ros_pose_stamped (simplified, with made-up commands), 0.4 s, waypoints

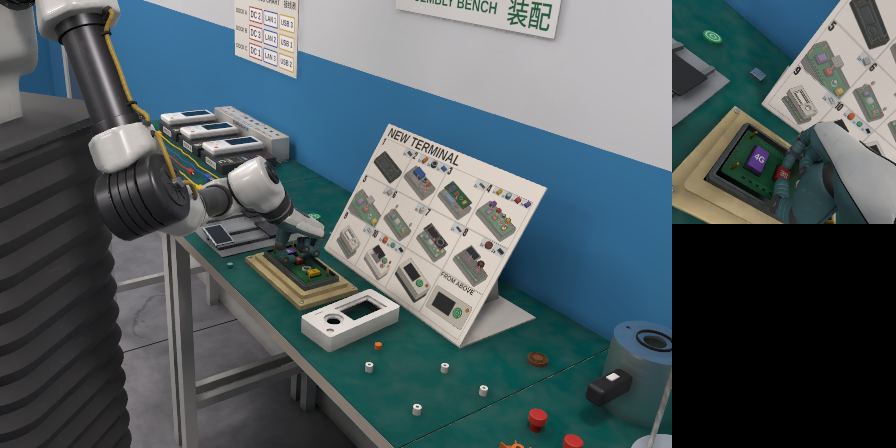R 294 -436 24, 0 0 -100, 76 -65 0, 4, tips 18 33 107, 18 59 108, 7 45 63, -10 43 56, -22 42 50. Base. Camera -791 -803 625, 88 24 -41, 29 -96 5
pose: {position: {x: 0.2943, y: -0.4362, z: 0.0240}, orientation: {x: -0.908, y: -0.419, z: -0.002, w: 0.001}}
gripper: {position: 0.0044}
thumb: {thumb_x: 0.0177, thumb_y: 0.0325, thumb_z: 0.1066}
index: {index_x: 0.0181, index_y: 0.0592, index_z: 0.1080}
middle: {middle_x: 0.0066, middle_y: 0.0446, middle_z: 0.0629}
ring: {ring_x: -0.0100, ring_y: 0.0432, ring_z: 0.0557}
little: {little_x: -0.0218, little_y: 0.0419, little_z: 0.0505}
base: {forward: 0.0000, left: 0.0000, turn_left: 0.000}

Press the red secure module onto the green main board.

pose: {position: {x: 0.2943, y: -0.4362, z: 0.0340}, orientation: {x: -0.908, y: -0.419, z: 0.000, w: 0.002}}
gripper: {position: 0.0101}
thumb: {thumb_x: 0.0177, thumb_y: 0.0274, thumb_z: 0.1076}
index: {index_x: 0.0173, index_y: 0.0634, index_z: 0.1084}
ring: {ring_x: -0.0103, ring_y: 0.0426, ring_z: 0.0560}
little: {little_x: -0.0212, little_y: 0.0415, little_z: 0.0508}
base: {forward: 0.0001, left: 0.0001, turn_left: 0.000}
